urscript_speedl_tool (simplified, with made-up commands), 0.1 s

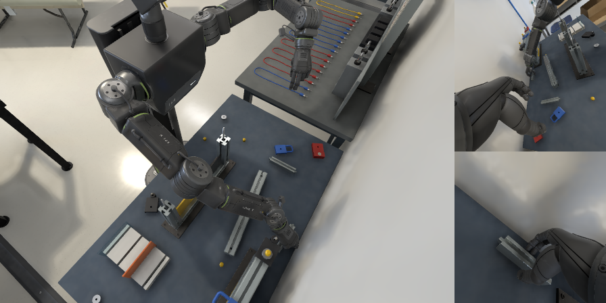R 244 945 182, -1 100 0, 79 1 -61, 38, tips 12 14 104, 20 65 105, 5 65 105, -8 34 56, -18 33 50. L 256 622 676, 0 100 0, 8 0 100, 54, tips 13 -6 105, 20 -73 105, 6 -73 105, -9 -34 55, -18 -33 50. Base. Camera 965, 2 86 51, 100 -2 0

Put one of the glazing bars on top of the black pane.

right: speedl(in_tool([0.000, 0.000, 0.000, 0.00, 0.00, 0.00]), a=5)
right: rq_move(134)
right: set_thumb([0.000, 0.000, 0.000])
right: set_index([0.000, 0.000, 0.000])
right: set_middle([0.000, 0.000, 0.000])
right: set_ring([0.000, 0.000, 0.000])
right: set_little([0.000, 0.000, 0.000])
left: speedl(in_tool([0.000, 0.000, 0.000, 0.00, 0.00, 0.00]), a=5)
left: rq_move(83)
left: set_thumb([0.000, 0.000, 0.000])
left: set_index([0.000, 0.000, 0.000])
left: set_middle([0.000, 0.000, 0.000])
left: set_ring([0.000, 0.000, 0.000])
left: set_little([0.000, 0.000, 0.000])
set_base([0.000, 0.000, 0.00])
